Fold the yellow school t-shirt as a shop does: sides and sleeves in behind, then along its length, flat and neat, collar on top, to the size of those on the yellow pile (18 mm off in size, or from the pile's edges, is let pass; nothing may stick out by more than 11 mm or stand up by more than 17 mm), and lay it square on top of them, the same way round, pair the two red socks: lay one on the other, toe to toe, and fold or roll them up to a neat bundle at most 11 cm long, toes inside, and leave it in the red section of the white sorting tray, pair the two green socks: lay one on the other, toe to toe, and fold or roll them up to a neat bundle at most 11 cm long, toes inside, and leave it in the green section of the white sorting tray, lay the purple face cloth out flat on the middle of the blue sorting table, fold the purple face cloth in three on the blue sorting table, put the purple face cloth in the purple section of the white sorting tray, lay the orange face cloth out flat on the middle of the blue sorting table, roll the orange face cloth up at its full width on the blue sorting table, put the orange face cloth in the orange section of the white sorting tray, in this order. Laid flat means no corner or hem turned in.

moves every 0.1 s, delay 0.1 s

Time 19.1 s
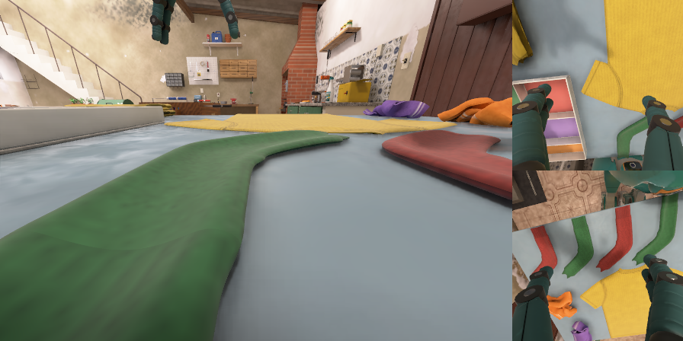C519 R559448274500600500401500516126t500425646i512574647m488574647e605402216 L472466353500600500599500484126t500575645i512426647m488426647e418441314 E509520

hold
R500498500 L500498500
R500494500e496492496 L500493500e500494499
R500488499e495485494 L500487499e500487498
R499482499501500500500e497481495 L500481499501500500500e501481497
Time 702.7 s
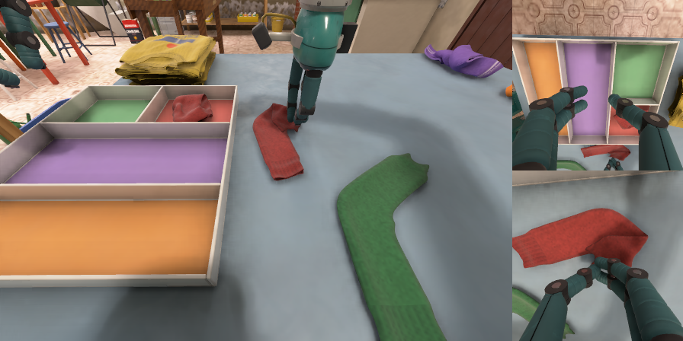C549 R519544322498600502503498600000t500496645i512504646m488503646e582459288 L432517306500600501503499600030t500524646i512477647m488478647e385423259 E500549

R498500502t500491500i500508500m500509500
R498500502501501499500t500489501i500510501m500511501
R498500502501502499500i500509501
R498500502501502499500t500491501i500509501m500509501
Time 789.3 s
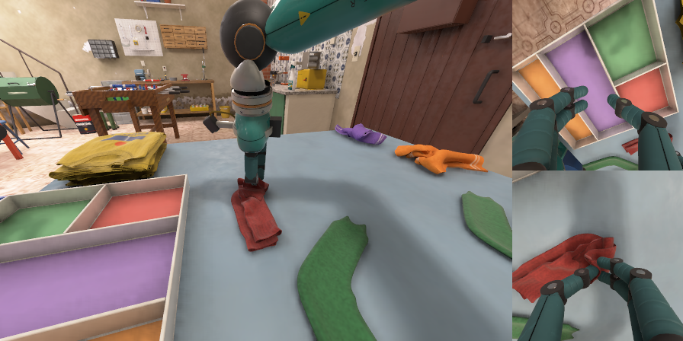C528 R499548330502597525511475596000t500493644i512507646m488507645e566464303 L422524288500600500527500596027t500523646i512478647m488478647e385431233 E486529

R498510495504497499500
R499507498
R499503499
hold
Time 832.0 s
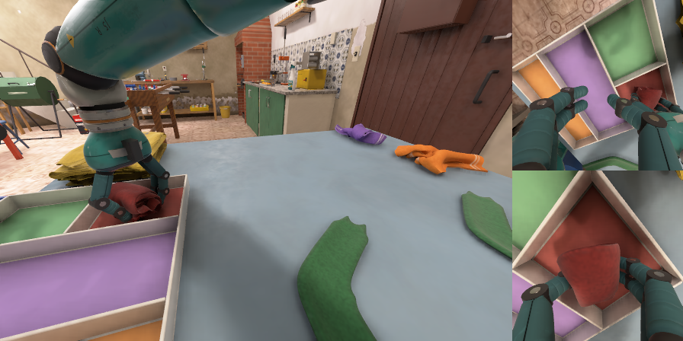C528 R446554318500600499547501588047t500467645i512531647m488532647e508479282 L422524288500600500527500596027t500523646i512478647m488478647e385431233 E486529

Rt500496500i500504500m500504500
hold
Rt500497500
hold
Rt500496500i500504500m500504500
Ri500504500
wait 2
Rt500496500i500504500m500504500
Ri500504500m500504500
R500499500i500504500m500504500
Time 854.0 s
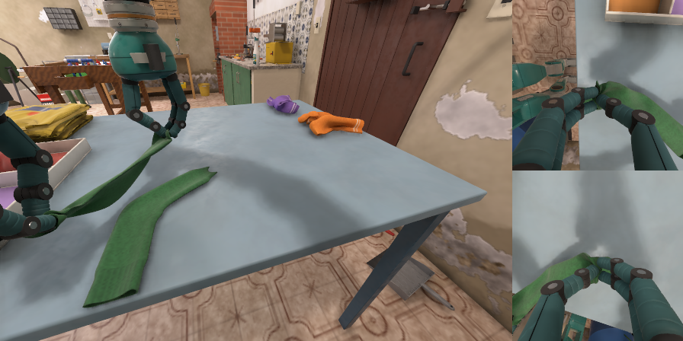C534 R457533332500600500568500573000t500493643i512507646m488508645e521464296 L445533280501600497471503596000t500507643i512493645m488492645e399428246 E483534

R501512500 L501512500
R504511499 L504511499
R508509499 L508510498501499499500
R510509498 L511509497
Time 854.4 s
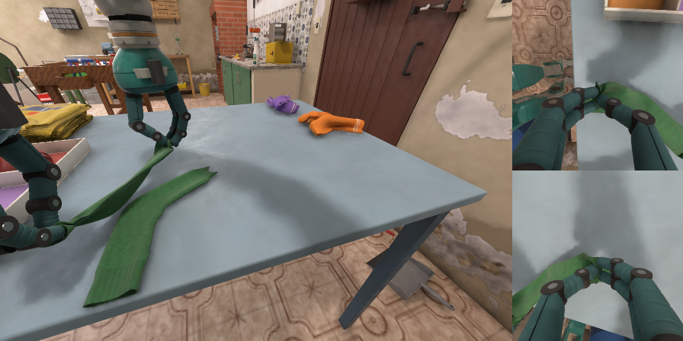C534 R458538332500600500568500573000t500493643i512507646m488508645e523466297 L446538280501600497471503596000t500507643i512493645m488492645e400431248 E483534

R512509498 L511508497500500500500e510501509
R511509498 L510508498
R510508498 L510509499
R508509497 L509509498
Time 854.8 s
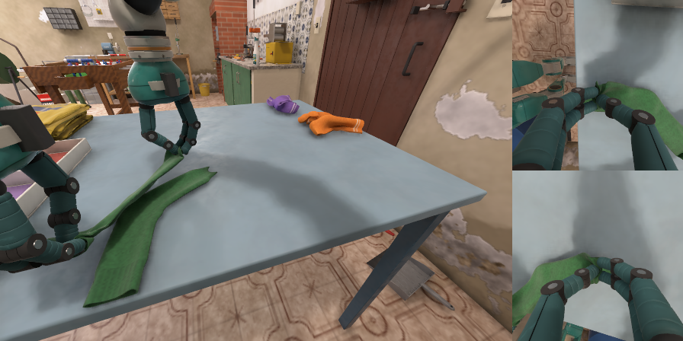C534 R462541331500600500569500573000t500493643i512507646m488508645e529467300 L450542279501600498470502595000t500507643i512493645m488492645e404432252 E483534

R508510498 L508509498
R508510498 L508509497
R508510499 L508509497
R508510499 L508509497
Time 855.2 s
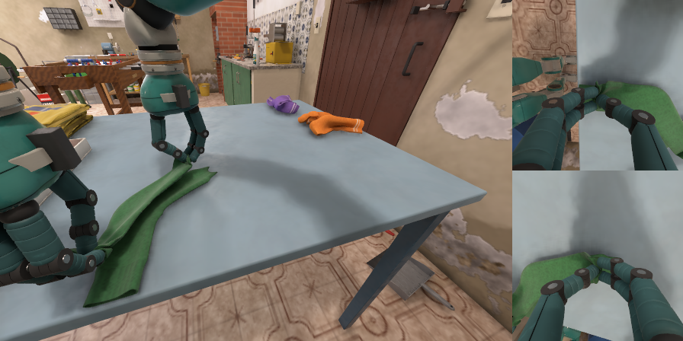C534 R466545330500600500569500573000t500493643i512507646m488508645e533469302 L454546278501600498470503596000t500507643i512493645m488492645e407435255 E483534

R508511498 L508511498
R507511498 L508511499
R506511499 L506510500
R504509500 L504508500
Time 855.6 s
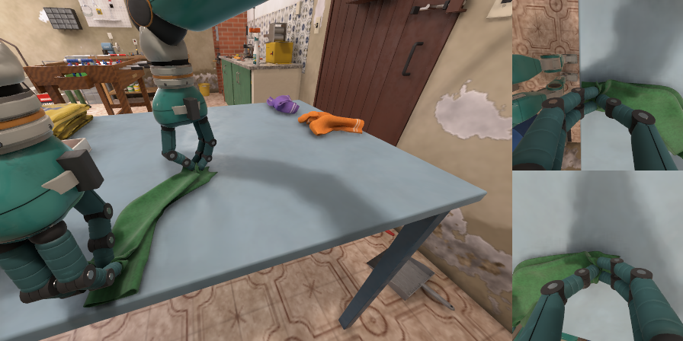C534 R469550329500600500569500573000t500493643i512507645m488507645e535471302 L457550277501600498471503596000t500507643i512493645m488492645e410438258 E483534

R502507500 L503506500
R501505500 L502504500
L501502500
R501501500
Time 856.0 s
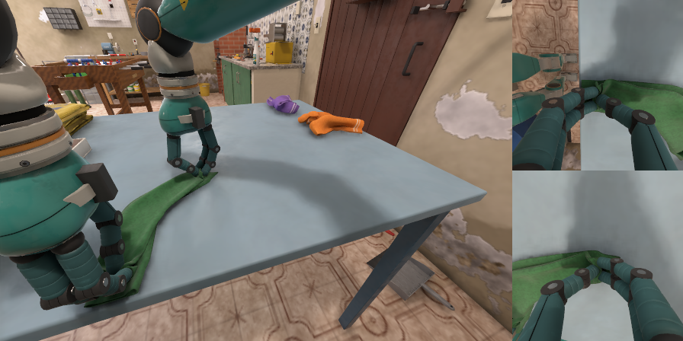C534 R470553329500600500569500573000t500493643i512507645m488507645e536472303 L459553277501600498470502596000t500507643i512493645m488492645e411439259 E483534

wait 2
Rm500496499
Rt500502499i500498499m500498499 Lt500499500i500501500m500502500
Rt500498501i500501500m500501500 L500501500t500502501i500498501m500499501
Rt500495502i500503501m500503501 Lt500505502i500497501m500497501
R500501500i500503501m500503501 Lt500505502i500496501m500496501
Rt500495502i500503501 L500500500t500505502i500496501
Rt500493502i500504501m500503501 Lt500507502i500494502m500495501
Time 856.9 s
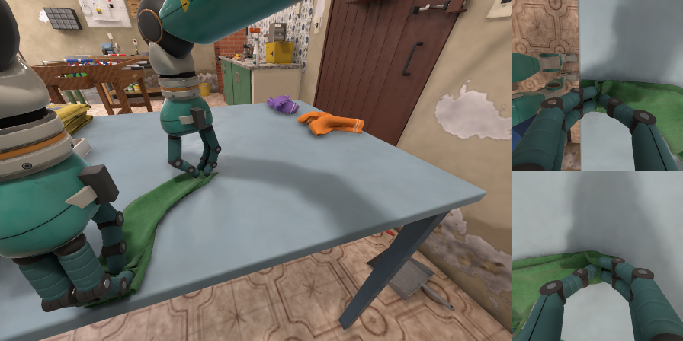C534 R470553329500600500569500573002t500491644i512510646m488510646e536472303 L459553277501600498470502596003t500510644i512490646m488489646e411439260 E483534

R500501500t500492502i500503500m500503500 L500501500t500508502i500494502m500497501
R501501501t500490502i500504500m500504500 L500501499t500510502i500494501m500496500
R502501502t500490502m500504500 L501501498i500497500
R502501502t500490501i500504500m500504500 L500500498t500510502i500497500m500496500
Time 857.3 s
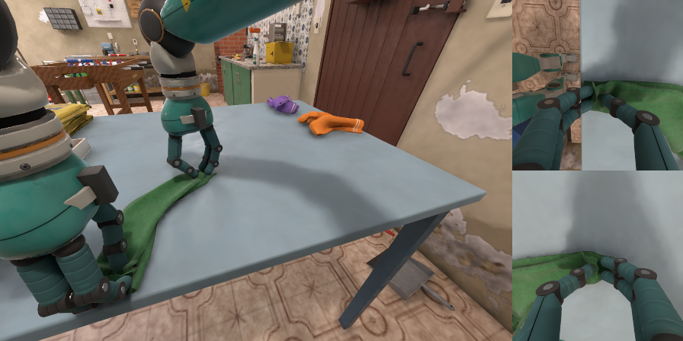C534 R471553330500600500568500573013t500484645i512514646m488514646e536472303 L459553277501600498470502595014t500516645i512484647m488486646e411439260 E483534

R501501502t500491501i500504500m500504500 L500501498t500509501
R501501502t500491501i500505500m500505500 L500501498t500510501i500496500m500496500
R502500502t500492501i500504500 L501501498m500496500
R502500502t500492500i500505500m500505500 L500500498t500508500i500496499m500495500
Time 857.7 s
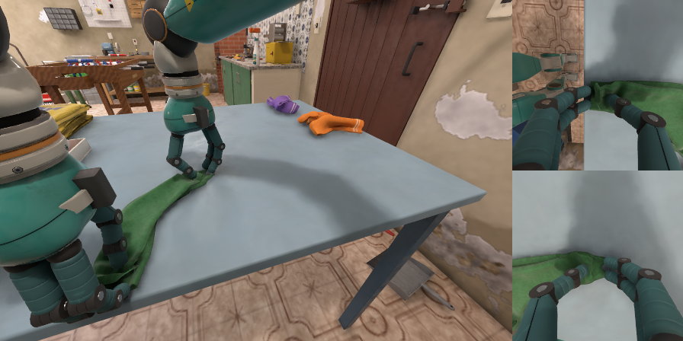C534 R471553331500600500569500573026t500476646i512518646m488519647e537472303 L459552276501600498470502595025t500524646i512481647m488482647e411439259 E483534

R501501502 L500500498t500507500i500497500
R501501502t500494500i500505500m500505500 L500501498t500508500i500495500m500495500
R502500502 L501501498t500505500
R502500502t500495500i500505500m500505500 L501500498t500505500i500495500m500495500
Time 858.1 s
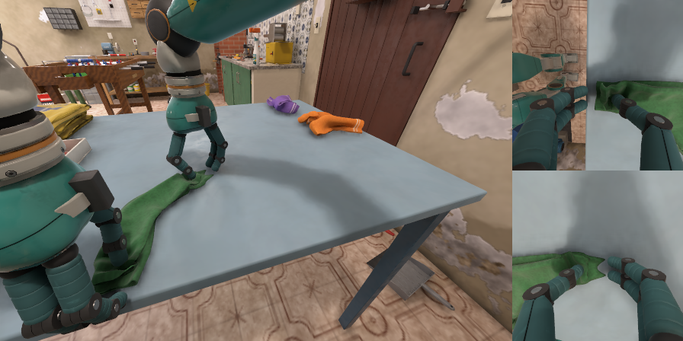C534 R472553332500600500569500573037t500470646i512523647m488524647e537472303 L459552274501600498470502596037t500531646i512476647m488476647e411439259 E483534

R502501502 L501500498
R502501502t500498500 L501501498t500502500
R501500502 L500501498t500499500
Rt500501500 L500500499
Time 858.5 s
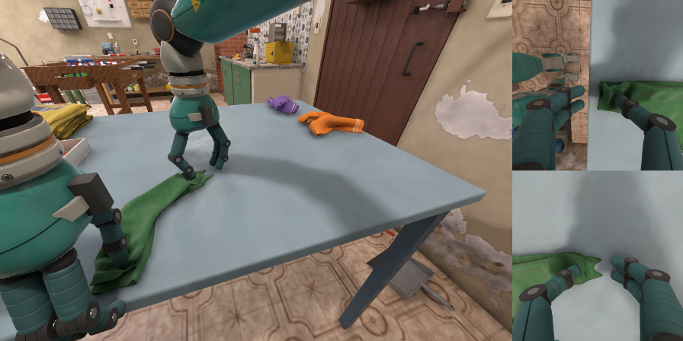C534 R473553332500600500569500573043t500467646i512527647m488527647e538472303 L460552274501600498470502596043t500533645i512473647m488473647e411439259 E483534

Rt500503500 Lt500497500
Rt500504500 Lt500497500
Rt500504500 Lt500497500
Rt500504500 Lt500497500
Lt500497500
R500501500
Rt500502500 Lt500498500
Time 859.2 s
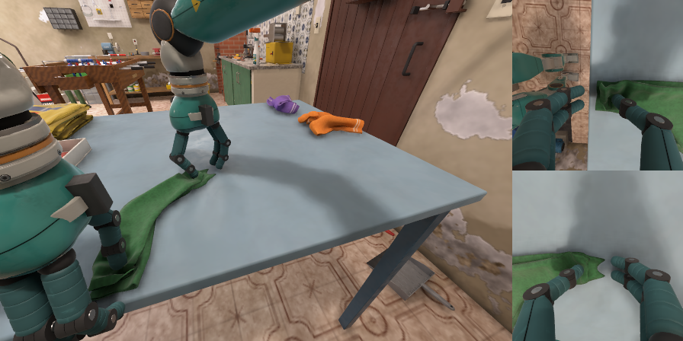C534 R473553332500600500568500573037t500472646i512527647m488527647e538472303 L460552274501600498470502595037t500528645i512473647m488473647e411439259 E483534

hold
R500499500t500500499i500501500m500501500 L500499500t500501500i500499500m500499500
R500495500t500499500 L500495500t500501500
R500490500 L499488500t500506500i500495500m500495500
R499488500t500499500 L498482499t500506500i500494500m500495500
R499490499t500499500 L494478499
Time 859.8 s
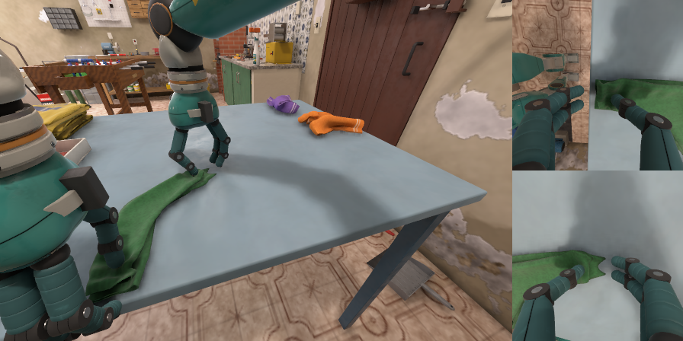C534 R473550332500600500569500573039t500472645i512528647m488528647e538470303 L459549273501600498470502596043t500531645i512471647m488470647e410435257 E483534

R500493499 L487479500501500500500
R501494500 L481481500
R501495500 L476483500501500501500m500499500
R500497500t500501500i500499500m500499500 L474484500t500506500i500495500m500494500
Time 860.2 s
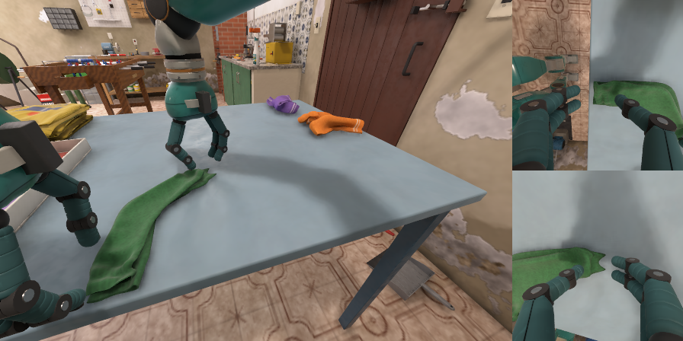C534 R473546332500600500568500573039t500471645i512528647m488528647e539468304 L453540273501600499470501596049t500534645i512467647m488468647e403429249 E483534

R500498500 L474486501t500510500i500490500m500489500e483490479
L475489501
R500499500 L476491501m500494500
R500498500 L476491501
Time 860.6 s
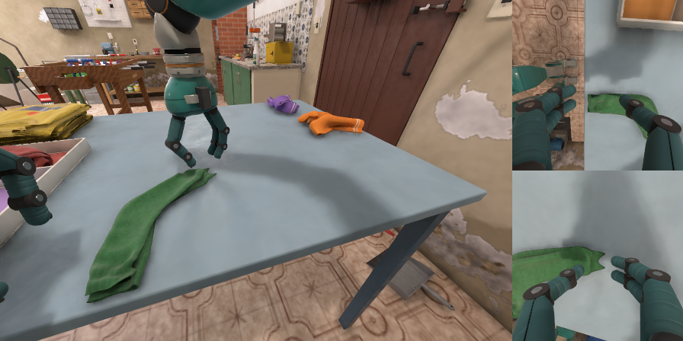C534 R473545332500600500569500573038t500472645i512527647m488527647e539467304 L442534274501600500471501596067t500543645i512459647m488458647e395426240 E483534

L474492502t500501500
R500499500 L473493502e482504479
L473494502e481508479
L473494502e484507480
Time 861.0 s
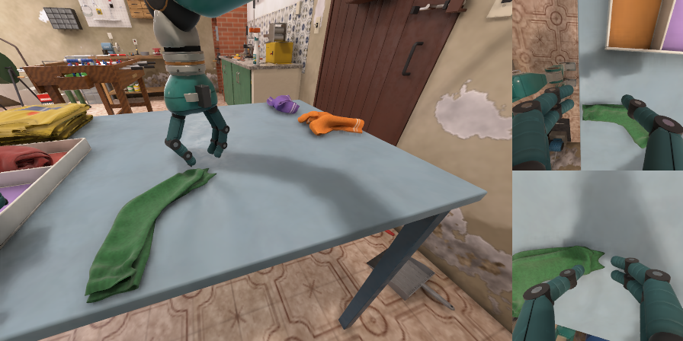C534 R473545332500600500569500573038t500472645i512527647m488527647e539467304 L431531274500600500471500596069t500544645i512457647m488457647e387428231 E483534

R500500500 L473495504
L473495505
L475498504
R500500500 L480499503
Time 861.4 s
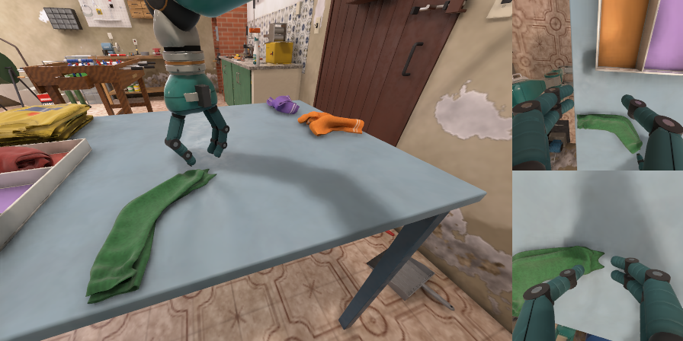C534 R473545332500600500569500573038t500472645i512527647m488527647e539467304 L419529276501600500471501596069t500544645i512457647m488457647e383430225 E483534

L485499503
L489498502
hold
hold
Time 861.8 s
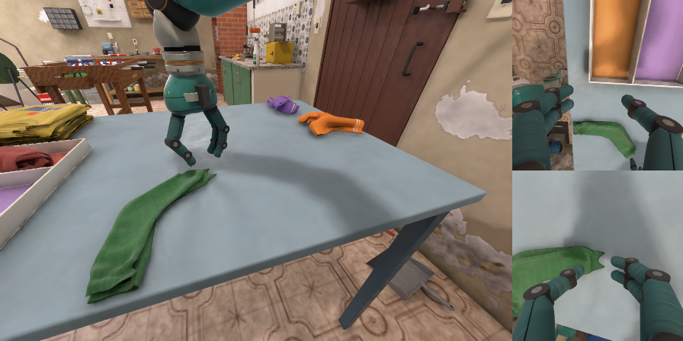C534 R473545332500600500569500573038t500472645i512527647m488527647e539467304 L413528277500600500471501596069t500544645i512457647m488457647e381431222 E483534

hold
R501502499t500496500i500504500m500503500
R501504498499500501500
R500507498498500502500i500503500m500503500
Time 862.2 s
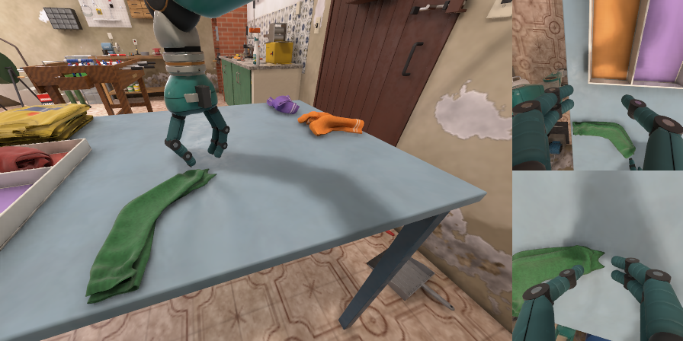C534 R473546332500600500569500573042t500470645i512529647m488529647e540468304 L413528277500600500471501596069t500544645i512457647m488457647e381431222 E483534

R500509497498500502500 L500500500500501500500
R500510497498500502500
R500510499498500502500
R499509500
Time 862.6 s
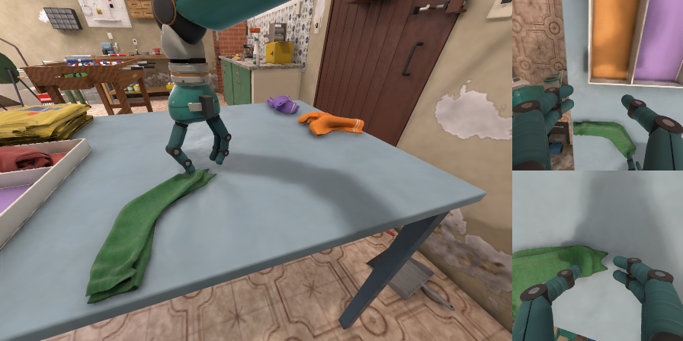C534 R473550331497600496568505573045t500468645i512530647m488530647e541471304 L413528277500600500471500596069t500544645i512457647m488457647e381431222 E483534

R499507500
R500505500
R501504501
hold
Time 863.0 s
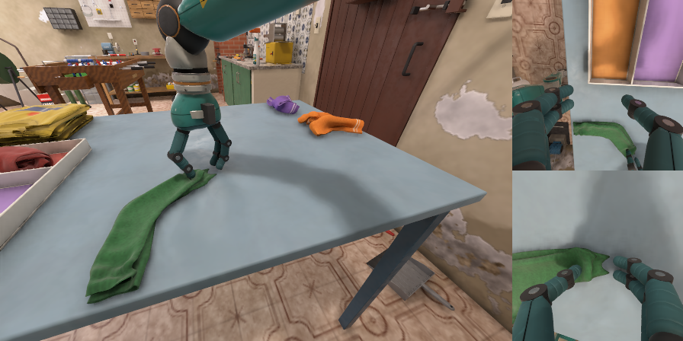C534 R473552331497600496568505573045t500468645i512530647m488530647e540472304 L413528277500600500471500596069t500544645i512457647m488457647e381431222 E483534

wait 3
R500501500
R500502500
R500503499
R500503500
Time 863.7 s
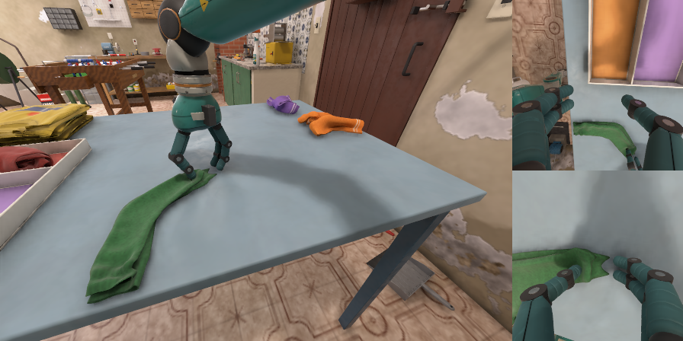C534 R473553331497600496568505573045t500468645i512530647m488530647e540473304 L413528277500600500471501596069t500544645i512457647m488457647e381431222 E483534

R500503500
R500503500
hold
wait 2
R499502499t500501500i500499500m500499500
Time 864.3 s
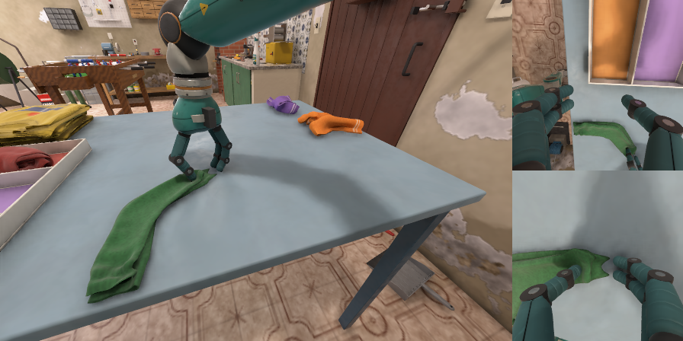C534 R473553331497600497569505573045t500468645i512530646m488530646e540473304 L413528277500600500471501596069t500544645i512457647m488457647e381431222 E483534

R499502498499500501500t500505500i500497500m500497500
R498502498t500508499i500494499m500494499
R498502498498500501500t500508498i500493499m500493499
R497502497i500494499m500494499
R498501497t500506499i500494500m500494500
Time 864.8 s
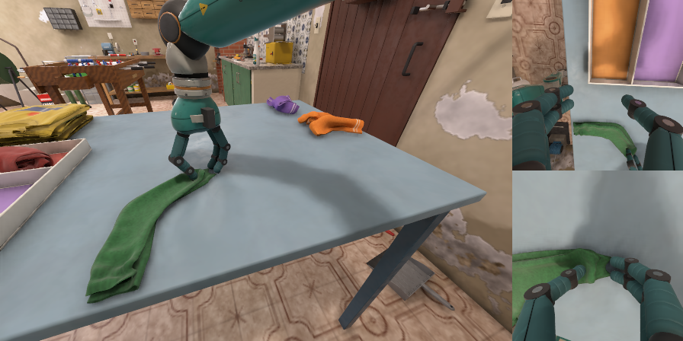C534 R472553330496600495569507573031t500476644i512524645m488524645e540473303 L413528277500600500471501596069t500544645i512457647m488457647e381431222 E483534

R498501497t500504500i500496500m500496500
R498501498t500504500i500496500m500496500
R498501498t500503500i500496500m500496500
R498501498t500504500i500496500m500496500
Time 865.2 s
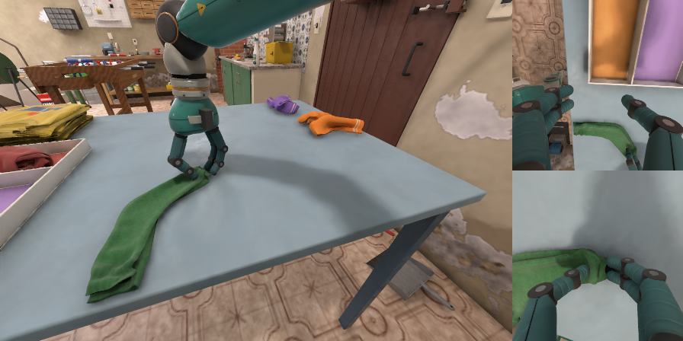C534 R471554329496600495568507573022t500481643i512519645m488519645e539473303 L413528277500600500471500596069t500544645i512457647m488457647e381431222 E483534

R498501498
R498501498t500504499i500496499m500496499
R498501498t500503500i500497500m500497500
R498501498t500503500i500496500m500496500
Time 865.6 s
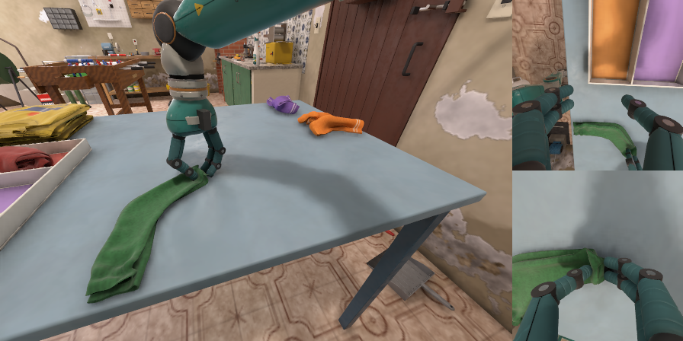C534 R471554328495600495568507573013t500485643i512515645m488515645e539474303 L413528277500600500471500596069t500544645i512457647m488457647e381431222 E483534

R498500498i500498500m500498500
R498500498t500500502i500498501m500498501
R498501498
R498501498t500500502i500498501m500498501
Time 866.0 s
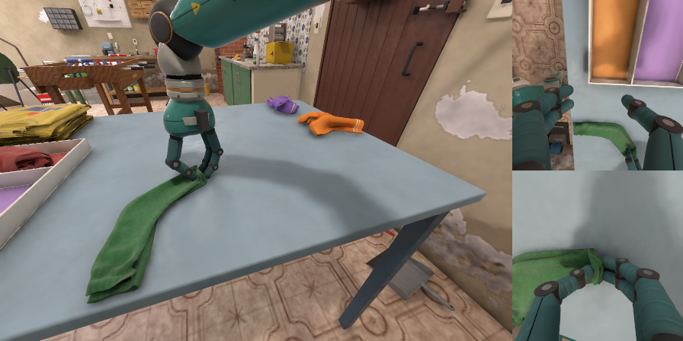C534 R470554328495600495568507573009t500488644i512513646m488513646e538473303 L413528277500600500471500596069t500544645i512457647m488457647e381431222 E483534

R498501498t500501502i500497501m500496501
Rt500502501i500496500
Rt500502501i500495500m500495500
Rt500503501i500495500m500494500
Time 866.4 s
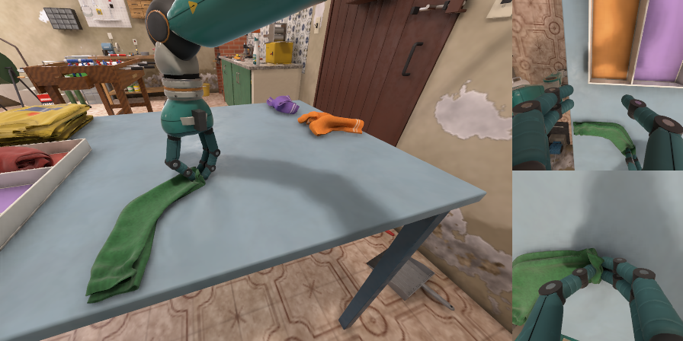C534 R469553327495600495568507573003t500490645i512510647m488511647e538473303 L413528277500600500471500596069t500544645i512457647m488457647e381431222 E483534

Rt500503501i500495500m500494500
Rt500502500i500494499m500493499
Rt500499500i500493499m500491499
Ri500493499
Ri500492499m500496498
Rt500505498i500496498m500494497
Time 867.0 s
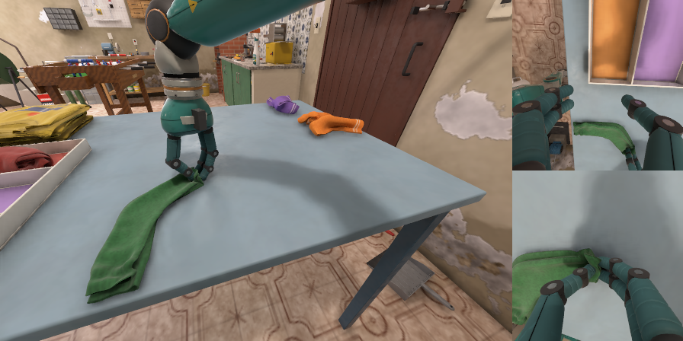C534 R469553327495600495568507573001t500488646i512506648m488506649e538473303 L413528277500600500471501596069t500544645i512457647m488457647e381431222 E483534

Rt500509497i500494497m500492496
Rt500512495i500492495m500489495
R500500501t500511496
R501499501
R502498502
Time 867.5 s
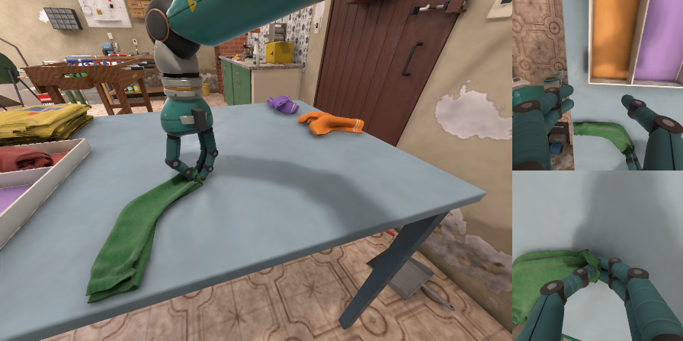C534 R469553327495600494568507573000t500490646i512506647m488506648e538473303 L413528277500600500471501596069t500544645i512457647m488457647e381431222 E483534

R502496503
R501495503
R502497505
R503498507
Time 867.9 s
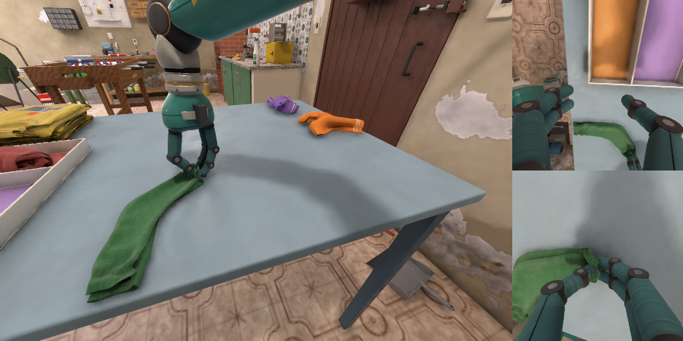C534 R470551329495600495568507573000t500490646i512506647m488506648e539472303 L413528277500600500471500596069t500544645i512457647m488457647e381431222 E483534

R503499509 L500501500
R503499508
R503500507
R503500506
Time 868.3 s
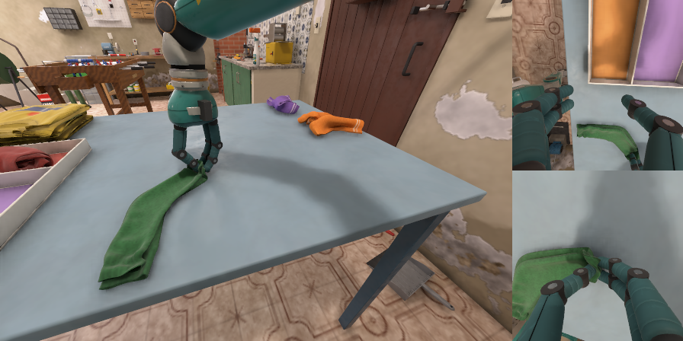C534 R471551332495600495568507573000t500490646i512506647m488506648e538472303 L413528277500600500471500596069t500544645i512457647m488457647e381431222 E483534

R502501505
R501501504
hold
hold
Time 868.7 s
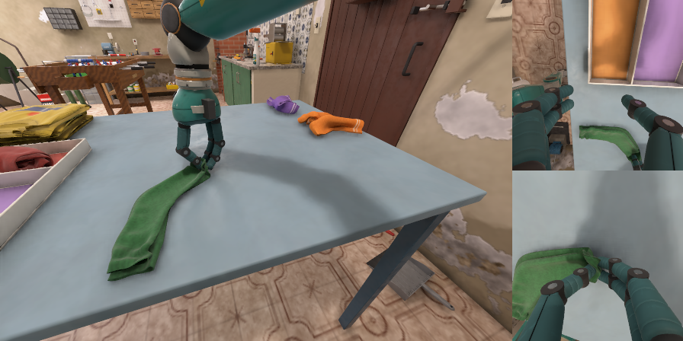C534 R472551334495600495568507573000t500490646i512506647m488506648e538473303 L413528277500600500471500596069t500544645i512457647m488457647e381431222 E483534

hold
R501500503
R503500506
R505500508
R506500510
